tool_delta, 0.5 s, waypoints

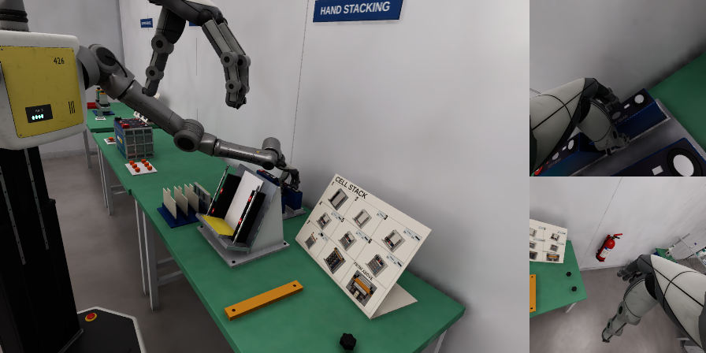R -90 57 428, 0 100 0, 97 0 -24, 104, tips 9 -10 133, 25 112 135, 7 113 135, -11 113 131. L 150 589 1316, -1 100 0, -82 -1 -57, 51, tips 13 -17 134, 25 -84 136, 7 -84 135, -12 -85 131. Base. Camera 682, 3 38 93, 100 -7 0

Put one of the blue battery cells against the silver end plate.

R500500500 L501500501500500500489t501494500i500505500m500505500r500505500 B500500500
